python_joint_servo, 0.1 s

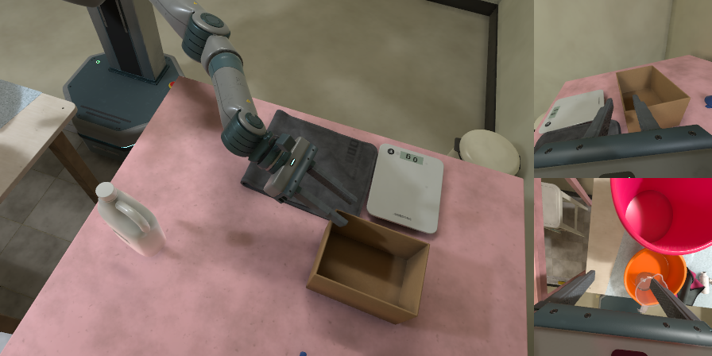R joints 115 -10 -85 34 104 -111 47, 671 75 236, 0 0 -100, 0 -100 0, 128. L joints 83 60 -59 31 10 -59 -119, 604 1034 120, 14 91 -39, 99 -15 0, 46. Torso joints 448. Camera 963 944 795, -48 -11 -87, -32 95 6
right.servo_j([2.004, -0.171, -1.481, 0.587, 1.812, -1.933, 0.822])
right.gripper.move(0.128)
left.servo_j([1.446, 1.046, -1.022, 0.549, 0.183, -1.024, -2.070])
left.gripper.move(0.046)
torso.move(0.448)

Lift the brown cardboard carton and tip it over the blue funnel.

right.servo_j([2.004, -0.172, -1.481, 0.585, 1.812, -1.933, 0.822])
left.servo_j([1.511, 0.968, -1.022, 0.349, 0.181, -0.914, -2.130])
left.gripper.move(0.020)
